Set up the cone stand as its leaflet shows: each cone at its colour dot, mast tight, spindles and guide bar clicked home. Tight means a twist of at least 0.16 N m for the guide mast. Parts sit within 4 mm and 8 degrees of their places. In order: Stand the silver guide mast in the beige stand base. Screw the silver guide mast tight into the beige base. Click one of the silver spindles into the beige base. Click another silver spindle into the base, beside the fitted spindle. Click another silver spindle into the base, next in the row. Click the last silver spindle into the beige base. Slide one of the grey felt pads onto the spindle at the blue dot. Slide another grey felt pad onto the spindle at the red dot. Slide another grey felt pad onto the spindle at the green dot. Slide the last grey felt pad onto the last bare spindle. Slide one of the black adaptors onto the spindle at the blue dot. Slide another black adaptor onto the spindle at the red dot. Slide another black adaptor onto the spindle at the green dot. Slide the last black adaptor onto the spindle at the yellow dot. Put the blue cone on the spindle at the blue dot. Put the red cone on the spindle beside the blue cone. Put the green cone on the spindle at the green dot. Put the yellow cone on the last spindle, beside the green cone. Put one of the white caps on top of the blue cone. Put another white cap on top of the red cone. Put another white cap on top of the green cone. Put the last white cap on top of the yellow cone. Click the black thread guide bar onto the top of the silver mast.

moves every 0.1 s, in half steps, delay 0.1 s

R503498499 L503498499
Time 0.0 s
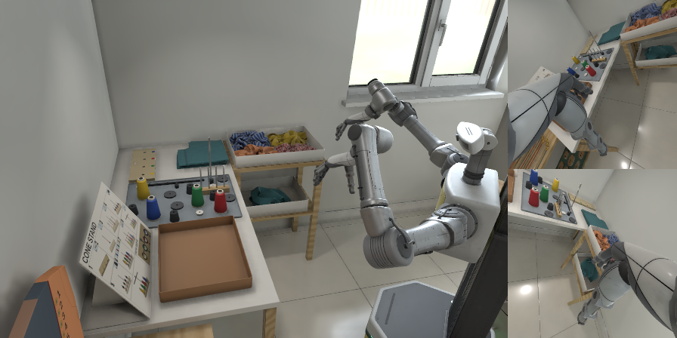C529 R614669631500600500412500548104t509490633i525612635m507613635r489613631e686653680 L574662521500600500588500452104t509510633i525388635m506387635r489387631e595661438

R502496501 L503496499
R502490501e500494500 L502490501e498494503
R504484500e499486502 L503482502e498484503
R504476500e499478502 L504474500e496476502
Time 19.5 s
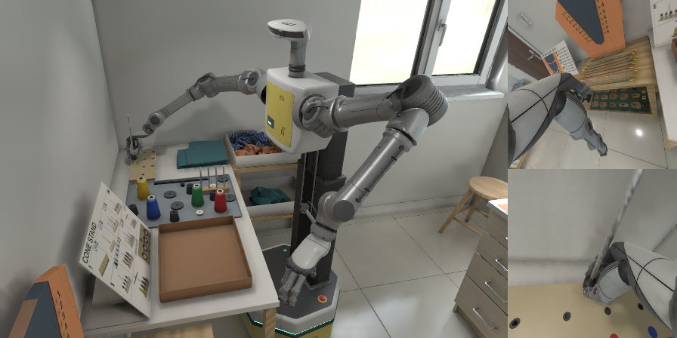C529 R343719677493593463402500520019t516533634i526567636m506567635r489547560e444632715 L534682425500600500566500575104t509510633i525388635m506387635r489387631e605568467

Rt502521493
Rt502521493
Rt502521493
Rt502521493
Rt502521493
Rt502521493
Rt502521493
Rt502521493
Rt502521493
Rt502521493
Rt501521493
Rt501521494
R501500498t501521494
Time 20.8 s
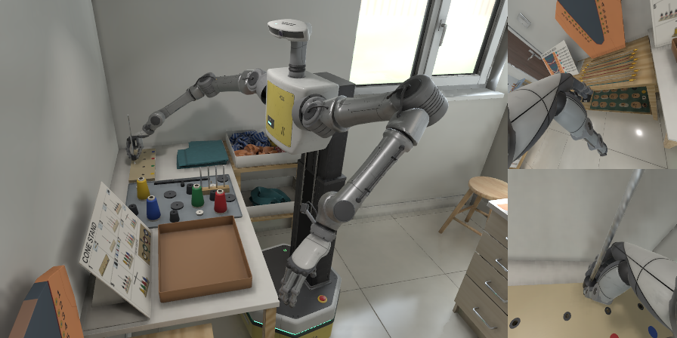C529 R343719677492593463402500520019t516532634i526567636m506567635r489547560e444632715 L534682425500600500566500575104t509510633i525388635m506387635r489387631e605568467

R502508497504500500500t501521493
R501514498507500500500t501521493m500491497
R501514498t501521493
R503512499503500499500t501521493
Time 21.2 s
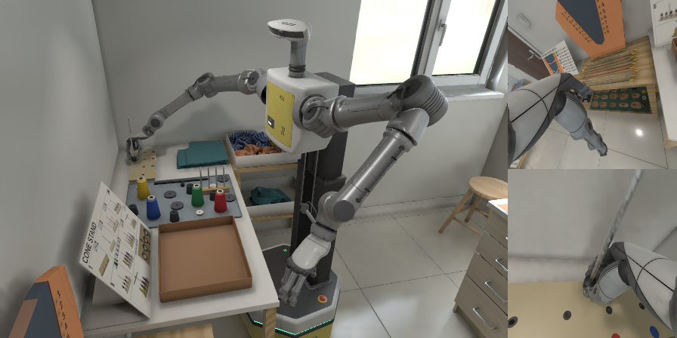C529 R343722677492594466402500520019t516532634i526567636m506567635r489547560e442632714 L534682425500600500566500575104t509510633i525388635m506387635r489387631e605568467

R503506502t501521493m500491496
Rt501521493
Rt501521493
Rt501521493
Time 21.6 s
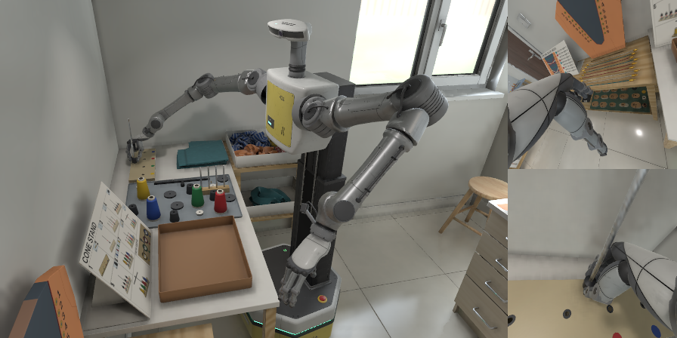C529 R343723677493594467402500520019t516532634i526567636m507567635r489547560e442633713 L534682425500600500566500575104t509510633i525388635m506387635r489387631e605568467

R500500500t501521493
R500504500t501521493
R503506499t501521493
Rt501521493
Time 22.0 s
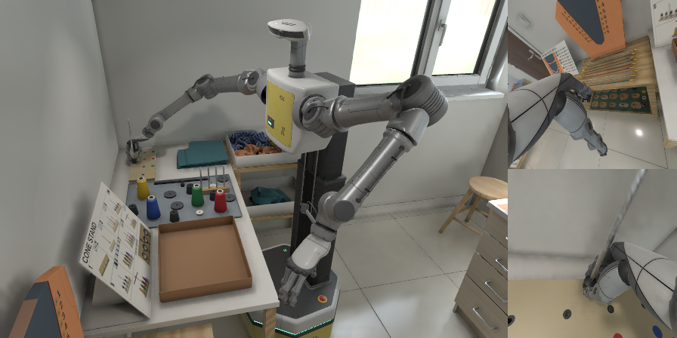C529 R343724677493594467402500520019t516532634i526567636m507567635r489547560e442633713 L534682425500600500566500575104t509510633i525388635m506387635r489387631e605568467

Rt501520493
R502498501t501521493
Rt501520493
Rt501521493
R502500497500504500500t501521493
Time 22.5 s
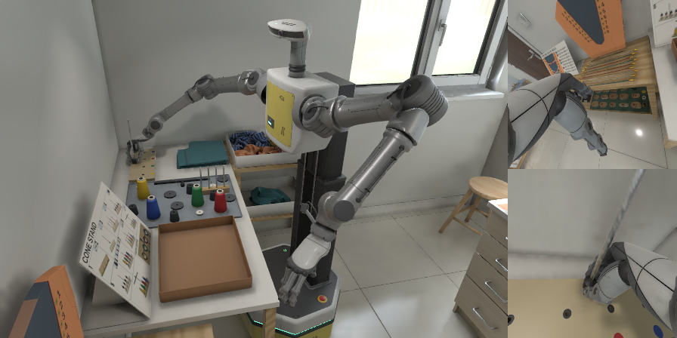C529 R343725677493594467402500520019t516532634i526567636m507567635r489547560e442634713 L535682425500600500566500575104t509510633i525388635m506387635r489387631e605568467

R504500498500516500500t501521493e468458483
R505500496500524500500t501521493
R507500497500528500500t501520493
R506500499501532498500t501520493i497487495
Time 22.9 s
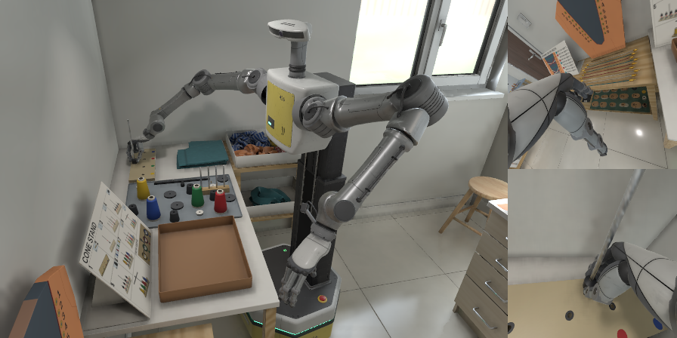C529 R343725677489594467405499530019t516533634i526568636m507567635r489547560e437626710 L535682425500600500566500575104t509510633i525388635m506387635r489387631e605568468

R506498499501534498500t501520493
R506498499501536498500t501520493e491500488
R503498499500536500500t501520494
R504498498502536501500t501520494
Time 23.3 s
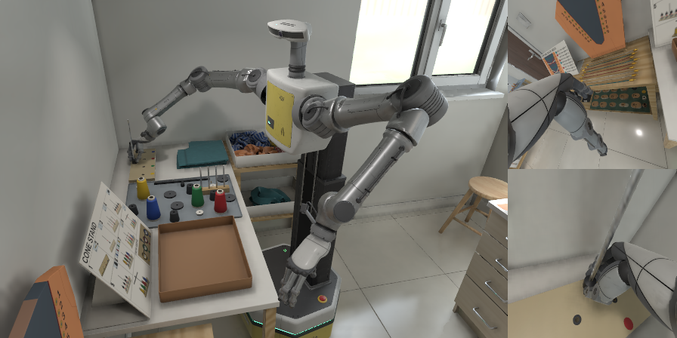C529 R343725677482594471415500553019t516533634i526568635m507567635r489547560e434623708 L535682425500600500566500575104t509510633i525388635m506387635r489387631e605568467

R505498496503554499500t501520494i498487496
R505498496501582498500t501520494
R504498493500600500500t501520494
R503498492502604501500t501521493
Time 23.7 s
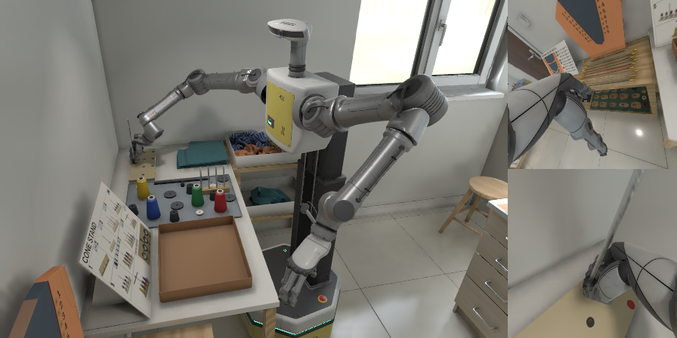C529 R343725677473594479438500578019t516532634i526568635m507567635r489547560e431626702 L535682425500600500566500575104t509510633i525388635m506387635r489387631e605568467

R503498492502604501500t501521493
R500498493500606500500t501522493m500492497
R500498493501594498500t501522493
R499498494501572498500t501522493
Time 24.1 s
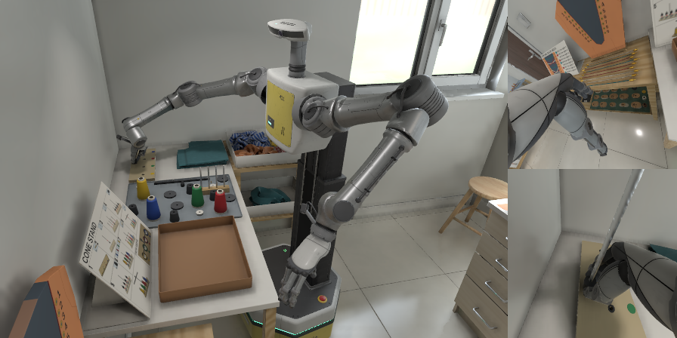C529 R343725676466594507521500598019t515532634i526567635m507566635r489547560e422636680 L535682425500600500566500575104t509510633i525388635m506387635r489387631e605568467

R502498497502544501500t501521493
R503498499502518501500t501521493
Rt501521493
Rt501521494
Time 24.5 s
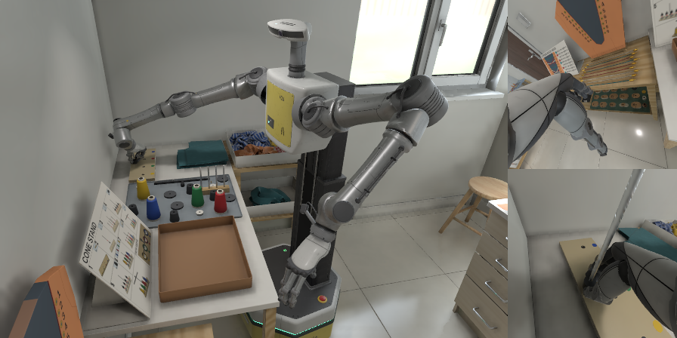C529 R343725676472594519555499584019t516532634i526567636m507567635r489547560e419640659 L534682425500600500566500575104t509510633i525388635m506387635r489387631e605568467

Rt501520494i498488496
Rt500510497i499494498m500496498
R503498499500498500500t500500499i499500500m500499500
R504498500500492500500t500499500i500501500m500501500
